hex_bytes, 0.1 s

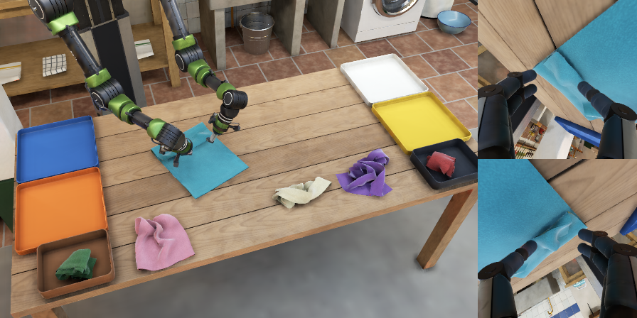R -273 1325 1237, -38 79 48, -92 -39 -9, 59, tips 0 -38 145, 12 38 146, -12 37 147. L -124 1320 1355, -40 79 47, -23 40 -88, 59, tips 0 39 145, 12 -38 147, -12 -37 147. Base. Camera 1393, 0 74 67, 100 0 0

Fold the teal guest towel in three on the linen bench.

83785C7A187991070286280080080080080080080080080082B7AF7A579892B90A854800800800800800800800800800800800800
